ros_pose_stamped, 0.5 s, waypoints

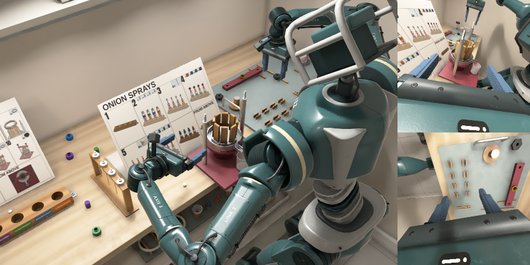R 419 -197 206, 1 0 -100, 99 12 1, 67. L 327 283 203, 25 -95 -21, -97 -25 0, 109. Base. Camera -398 806 1057, 58 -46 -67, -64 -77 -3
right_pose: {position: {x: 0.4195, y: -0.1970, z: 0.2064}, orientation: {x: 0.664, y: 0.748, z: 0.002, w: 0.002}}
right_gripper: {position: 0.0671}
left_pose: {position: {x: 0.3271, y: 0.2826, z: 0.2030}, orientation: {x: 0.614, y: -0.475, z: 0.498, w: 0.386}}
left_gripper: {position: 0.1085}
base: {forward: 0.0000, left: 0.0000, turn_left: 0.000}

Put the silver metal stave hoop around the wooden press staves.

right_pose: {position: {x: 0.4159, y: -0.3151, z: 0.1802}, orientation: {x: 0.710, y: 0.704, z: 0.001, w: -0.001}}
right_gripper: {position: 0.0872}
left_pose: {position: {x: 0.3271, y: 0.2825, z: 0.2030}, orientation: {x: 0.614, y: -0.475, z: 0.498, w: 0.386}}
base: {forward: 0.0000, left: -0.0001, turn_left: 0.000}
